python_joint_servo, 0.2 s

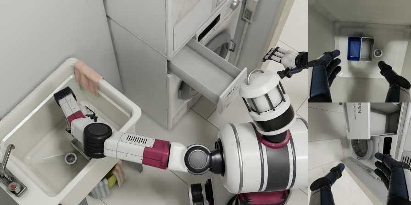R joints 132 59 65 128 -103 -45 30, 580 -151 903, 43 43 -80, 56 56 60, 75, tips 0 -47 145, 23 45 147, 0 46 146, -23 45 147. L joints 129 78 36 60 -64 -71 -73, 452 693 724, -12 -11 -99, -69 72 0, 94, tips 0 56 145, 23 -55 147, 0 -55 147, -23 -55 147. Torso joints 107. Camera -289 369 2438, 43 0 -90, -8 -100 -3
right.servo_j([2.301, 1.037, 1.143, 2.241, -1.790, -0.789, 0.520])
right.gripper.move(0.075)
right.move_thumb(0.000, -0.047, 0.145)
right.move_index(0.023, 0.045, 0.147)
right.move_middle(0.000, 0.046, 0.146)
right.move_ring(-0.023, 0.045, 0.147)
left.servo_j([2.248, 1.353, 0.634, 1.047, -1.112, -1.244, -1.269])
left.gripper.move(0.094)
left.move_thumb(0.000, 0.056, 0.145)
left.move_index(0.023, -0.055, 0.147)
left.move_middle(0.000, -0.055, 0.147)
left.move_ring(-0.023, -0.055, 0.147)
torso.move(0.107)

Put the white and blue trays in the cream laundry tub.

right.move_index(0.023, 0.046, 0.147)
right.move_middle(0.000, 0.045, 0.147)
left.servo_j([2.423, 1.382, 0.635, 1.061, -1.207, -1.402, -1.236])
left.gripper.move(0.095)
left.move_thumb(0.000, 0.057, 0.145)
left.move_index(0.023, -0.056, 0.147)
left.move_middle(0.000, -0.056, 0.147)
